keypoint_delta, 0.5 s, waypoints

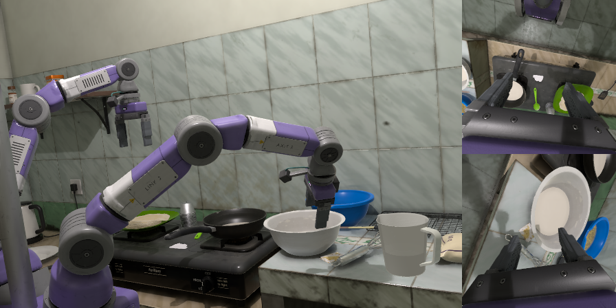R 191 313 1145, -6 85 53, -11 -53 84, 71. L -311 94 1382, 0 100 0, -84 0 54, 94. Camera 459, -1 12 99, 99 11 0

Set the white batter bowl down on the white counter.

R503453489501512479496488518
